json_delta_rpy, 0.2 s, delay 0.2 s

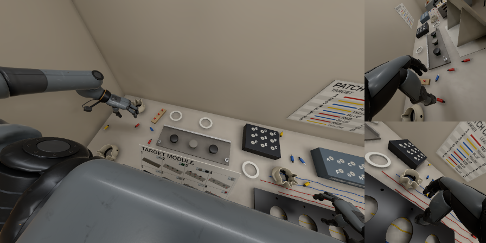R 261 -561 114, 0 0 -100, 100 2 0, 64, tips 17 7 124, 27 87 125, 6 87 125, -13 40 67. L 410 433 193, 0 0 -100, -36 93 0, 70, tips 17 -4 124, 27 -90 125, 6 -90 125, -13 -40 66. Base. Head 17 57. Camera 117 21 753, 52 16 -84, 29 -96 0

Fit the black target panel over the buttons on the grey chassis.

{"right": {"position": {"x": -0.3, "y": -0.1, "z": -13.1}, "grip": 0.69}, "left": {"grip": 0.72}}
